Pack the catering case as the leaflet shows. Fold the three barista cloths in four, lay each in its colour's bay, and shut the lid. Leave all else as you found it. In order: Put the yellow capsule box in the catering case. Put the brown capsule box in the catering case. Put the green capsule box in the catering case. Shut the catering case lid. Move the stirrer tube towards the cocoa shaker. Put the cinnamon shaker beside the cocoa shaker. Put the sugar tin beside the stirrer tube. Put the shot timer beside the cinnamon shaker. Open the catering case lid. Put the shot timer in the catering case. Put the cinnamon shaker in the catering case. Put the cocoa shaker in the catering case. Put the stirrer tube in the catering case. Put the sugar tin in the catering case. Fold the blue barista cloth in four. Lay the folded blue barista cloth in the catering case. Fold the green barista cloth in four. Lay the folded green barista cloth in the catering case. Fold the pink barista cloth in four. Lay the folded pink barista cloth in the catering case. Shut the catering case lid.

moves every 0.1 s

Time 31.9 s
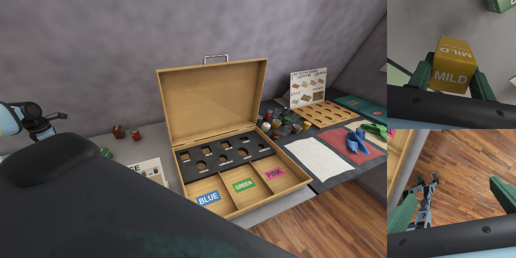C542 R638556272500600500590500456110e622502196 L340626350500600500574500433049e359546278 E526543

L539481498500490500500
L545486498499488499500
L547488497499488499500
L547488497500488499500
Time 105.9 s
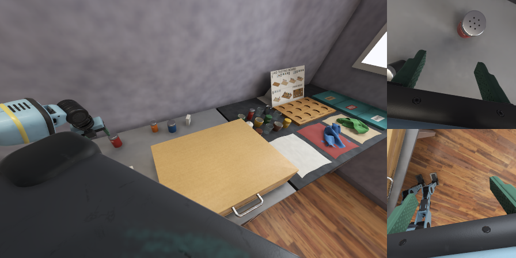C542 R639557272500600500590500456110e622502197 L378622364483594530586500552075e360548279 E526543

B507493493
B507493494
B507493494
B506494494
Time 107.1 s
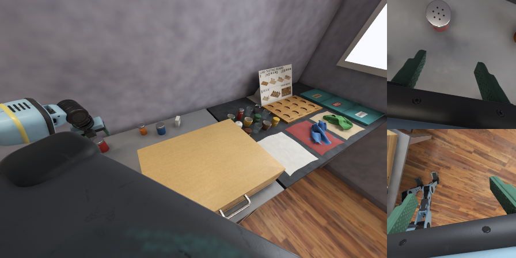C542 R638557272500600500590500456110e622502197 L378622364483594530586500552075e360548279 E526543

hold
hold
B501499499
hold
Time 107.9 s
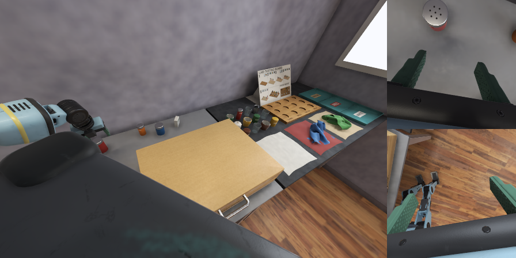C542 R639557272500600500590500456110e623502197 L378622364483594530586499552075e360548280 E526543

B502498498
B502498498
B502498498
B503498498
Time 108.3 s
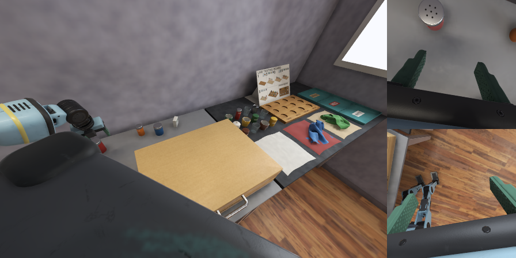C542 R638557272500600500590500456110e622502197 L377622364483594530586500552075e360548280 E526543

B503497497
B503497497
B503497497
B503497497
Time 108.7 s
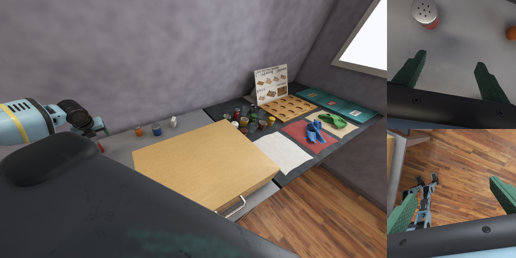C542 R638557272500600500590500456110e622502197 L377622364483594530586500552075e360548280 E526543

B503497497
B503497497
B504497497
B504496497
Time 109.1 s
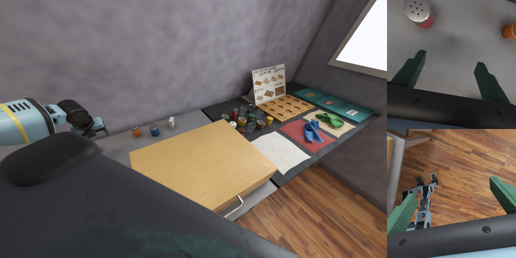C542 R639557272500600500590500456110e623502197 L378622364483594530586499552075e360548280 E526543

B504496497
B504496496
B504497496
B504497496
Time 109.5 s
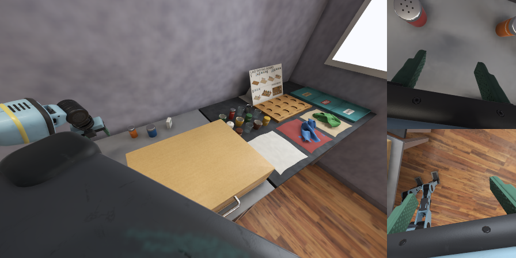C542 R638557272500600500590500456110e623502197 L378622364483594530586499552075e360548280 E526543

B504496497
B504496497
B504496496
B504497496
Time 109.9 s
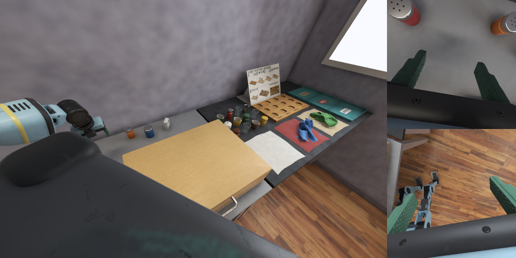C542 R638557272500600500590500456110e622502197 L378622364483594530586500552075e360548280 E526543

B504497497
B503497497
B503496497
B503496497
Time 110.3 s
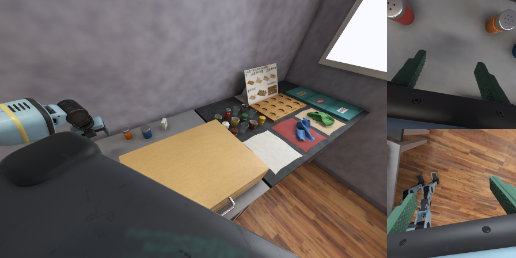C542 R639557272500600500590500456110e623502197 L378622364483594530586499552075e360548279 E526543

B504497497
B504497497
B503497497
B503498497
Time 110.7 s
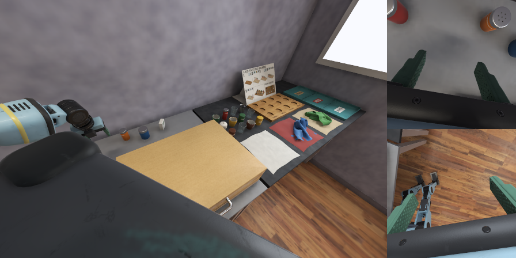C543 R639557272500600500590500456110e622502196 L378622364483594529586500552075e360548279 E526543

B503498497
B502497498
B502498498
B502498498
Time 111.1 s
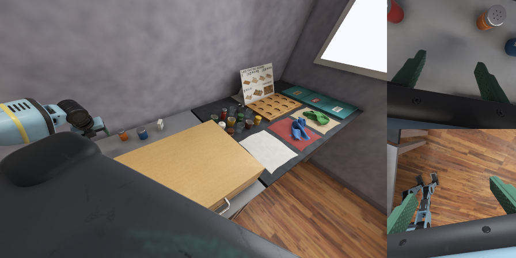C543 R639557272500600500590500456110e623502197 L378622364483594530586500552075e360548280 E526543

B502498498
hold
B501499499
hold
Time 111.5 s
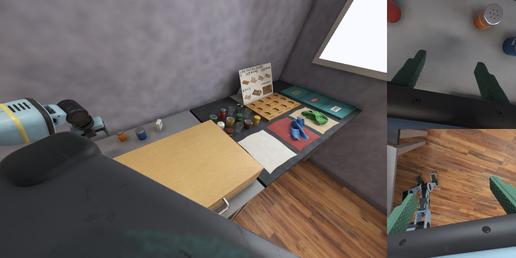C542 R638557272500600500590500456110e622502197 L378622364483594530586500552075e360548280 E526543

B501499499
hold
hold
B503497497
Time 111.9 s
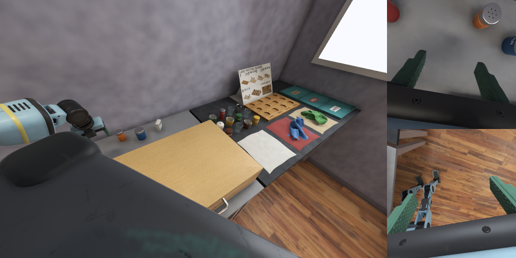C542 R638557272500600500590500456110e622502197 L378622364483594530586500552075e360548280 E526543

B511490490
B518483484
B520481482
B516485486
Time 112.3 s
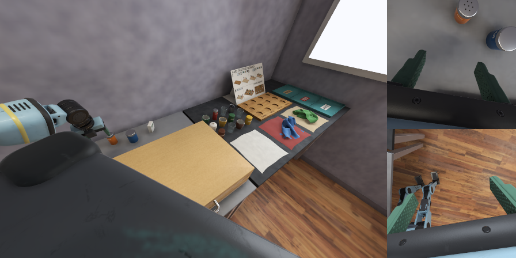C542 R639557272500600500590500456110e624502196 L378623365483594530586499552075e362548281 E526543

hold
hold
hold
hold
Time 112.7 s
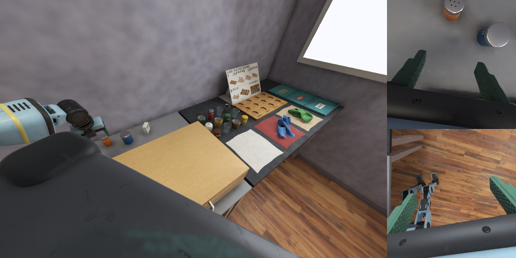C542 R639557272500600500590500456110e623502197 L378622364483594530586499552075e360548280 E526543

hold
hold
hold
hold
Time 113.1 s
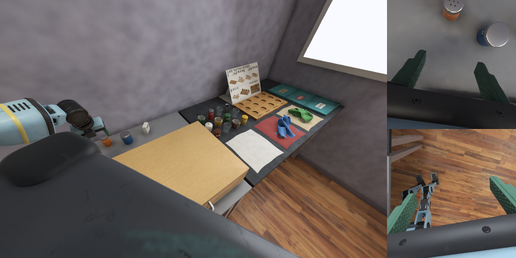C542 R638557272500600500590500456110e622502197 L377622364483594530586500552075e359548279 E526543

hold
hold
L495506508
L488513517
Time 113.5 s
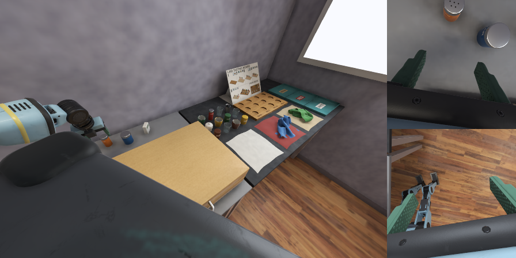C542 R638557272500600500590500456110e622502197 L376623366483594530586500552075e360548281 E526543

L485516520
L485515520500500500503
L485514520
L485515520500499501496
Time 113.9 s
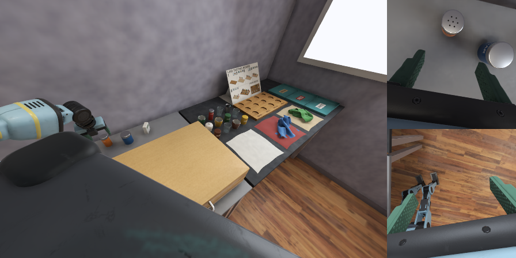C542 R639557272500600500590500456110e622502197 L370630375483594529586500552078e363550289 E526543

L485516520
L486516520500500500495
L488519517
L490522514
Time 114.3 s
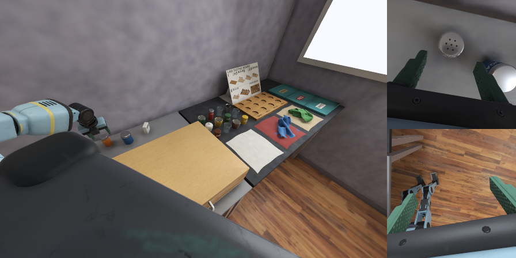C542 R639557272500600500590500456110e622502197 L364638383482594529585500552072e368552298 E526543

L493524511
L494526509
L494528509
L494526508501500501503
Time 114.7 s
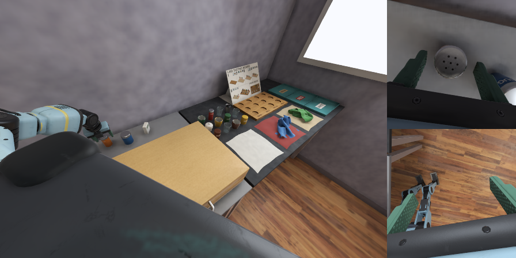C542 R639557272500600500590500456110e622502197 L361649388482594529585500552072e374557307 E526543

L497516505
L499505502500500500496
hold
hold
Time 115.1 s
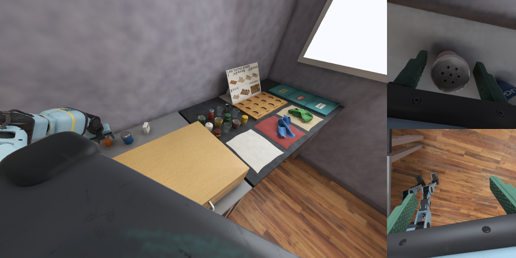C542 R639557272500600500590500456110e622502197 L360654389482594529585500552071e376559309 E526543

hold
hold
L500500500500499500460
L500499500500500500460
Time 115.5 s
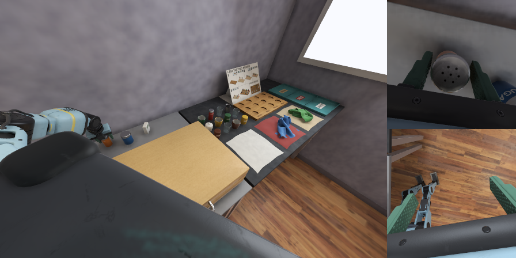C542 R639557272500600500590500456110e622502197 L360654389482594529585500553050e376559309 E526543

L501500500500500500460
L500500500500500500460
L500500500500500500490
L500500500500500500490
L500500500500500500490
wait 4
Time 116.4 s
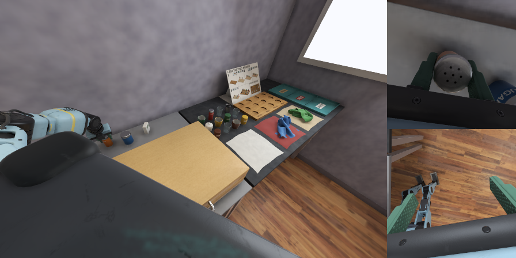C542 R639557272500600500590500456110e622502197 L360654389482594529585500553044e376559309 E526543

L499485494
L497471486
L492473476500498500500
L488484468500495500500
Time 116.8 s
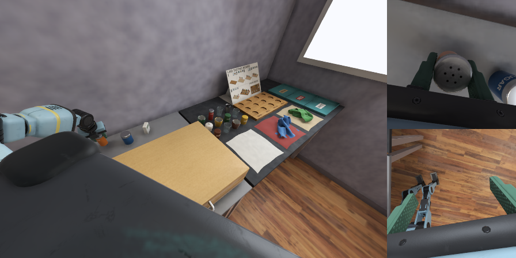C542 R639557272500600500590500456110e622502197 L359645383481594529584500554044e370554301 E526543

L484493462500495500500
L482498459500495500500e482491464
L481499457500495499500e484492464
L482498457500495499500e487491464
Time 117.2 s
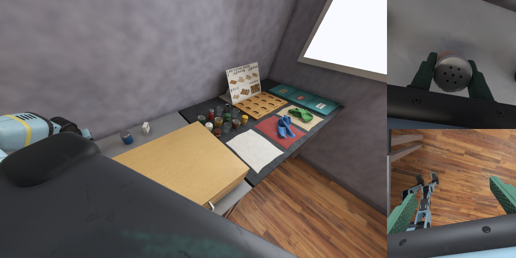C543 R638556272500600500590500456110e623502197 L350642363479594528579499561044e362549285 E526543

L482496458500494500500e489490465
L483500458499494500500e492492468
L485501464500495500500e493492471
L486510466499496500500e496495481
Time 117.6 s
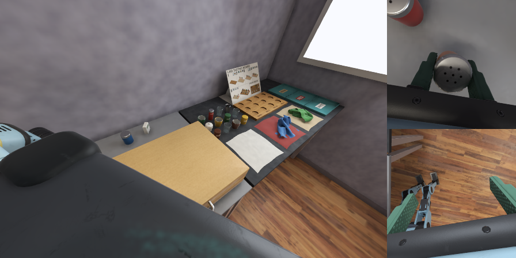C542 R639557273500600500590500456110e623502197 L343643347477594526574500567044e358546272 E526543

L491521477500497500500e499500495
L495529486e502505509
L499519496e502504509
hold
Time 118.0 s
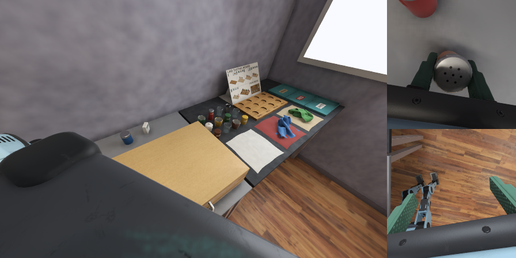C543 R638557272500600500590500456110e622502196 L341652340476594525573500569044e358546271 E526543

hold
hold
L499500500
L499502500
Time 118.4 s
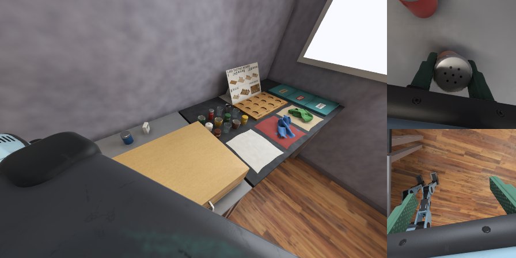C542 R638557272500600500590500456110e622502197 L340652341476594525573500569044e358546272 E526543

L500504500
L500504500
L499503500
L500503500
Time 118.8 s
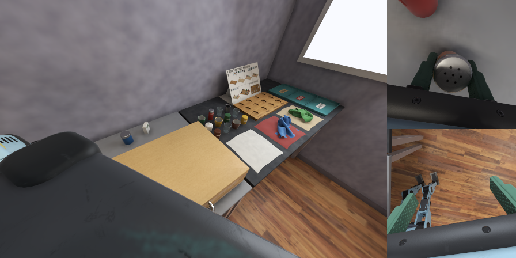C542 R638557272500600500590500456110e622502197 L340653341476594525573500569044e358547273 E526543

L500504500
L500500500
hold
hold
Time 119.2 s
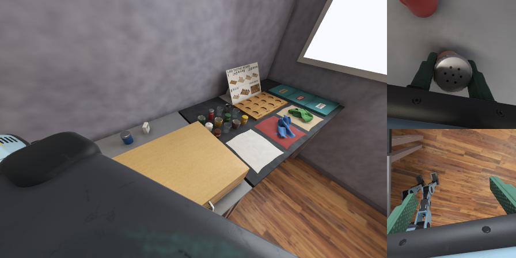C542 R638557272500600500590500456110e622502196 L340653340476594525573500569044e358547273 E526543

hold
hold
hold
L500500501500500499520
hold
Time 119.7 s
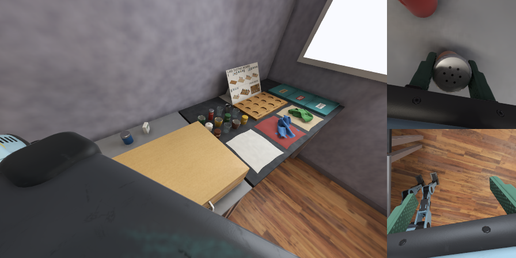C542 R638557272500600500590500456110e622502197 L340653341477594525573500569053e358547273 E526543

L500500500
hold
hold
hold
L504481495
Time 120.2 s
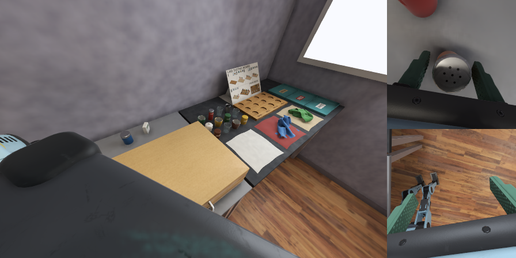C542 R638557272500600500590500456110e622502197 L340653341477594525573500569064e358547273 E526543

L509463492500501500503
L514460495
L518468503500502500505
L523478516499504500500e500499500
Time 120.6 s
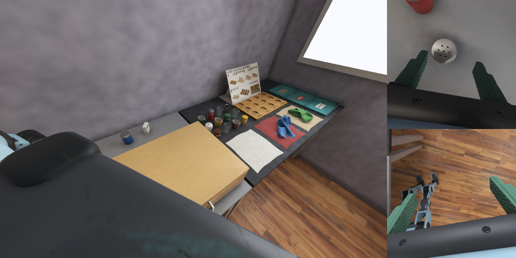C542 R638557272500600500590500456110e622502197 L347637340477594526575500567070e357541263 E526543

L527486526499507500503e501505512
L531490531499508500500
L533491532499507500503
L532490532499507499500
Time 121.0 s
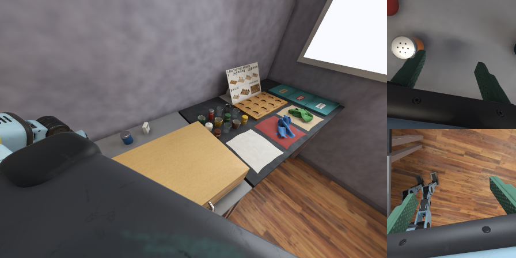C542 R638556272500600500590500456110e622502196 L361632353480594527582501558076e358543271 E526543

L531490532499508499503
L531492533500508500500
L531494533500507500503
L531499533499507500500
